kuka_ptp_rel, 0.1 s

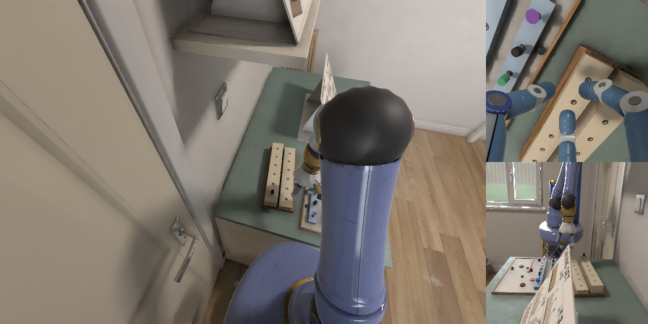R joints -37 26 -30 125 24 34 -103, 421 74 116, 0 1 -100, -4 100 1, 28, tips 0 -22 147, 19 11 147, -19 11 146. Torso joints 587. Base. Camera 10 172 782, 57 17 -80, 28 -96 0

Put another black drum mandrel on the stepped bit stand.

PTP_REL {A1 3.68, A2 0.70, A3 0.69, A4 0.09, A5 0.68, A6 -0.84, A7 -2.91}
GRIP(28.2)
